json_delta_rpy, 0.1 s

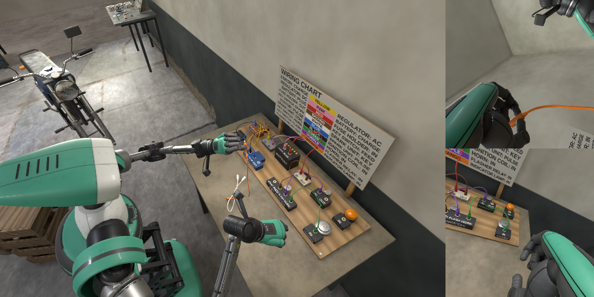R 527 -307 221, 6 12 -99, 95 -31 2, 13, tips 17 26 106, 17 66 108, 7 44 74, -10 41 66, -21 39 59. L 597 -50 379, 91 -42 0, 27 58 -76, 0, tips 19 -37 105, 19 -57 107, 6 -45 63, -10 -43 56, -22 -42 51. Base. Camera 299 -555 984, 25 65 -72, 89 -44 -8

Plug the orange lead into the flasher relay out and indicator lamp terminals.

{"right": {"position": {"x": -3.4, "y": 17.4, "z": -1.2}, "rotation": {"roll": 2.8, "pitch": -1.9, "yaw": -3.8}, "grip": 0.07}, "left": {"position": {"x": 0.1, "y": 0.0, "z": 8.4}}}
